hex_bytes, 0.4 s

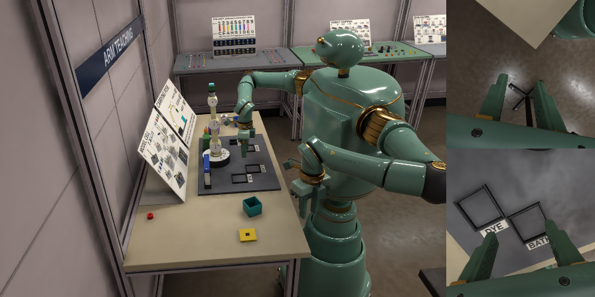R 65 762 1301, 0 100 -2, 19 2 98, 60. L 228 676 776, 1 100 0, 88 -1 47, 33. Base. Camera 1727, -2 50 87, 100 5 0

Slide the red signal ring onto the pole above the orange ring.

7F87FD7FE800800800753800800800800800800B458F0B1EA1E
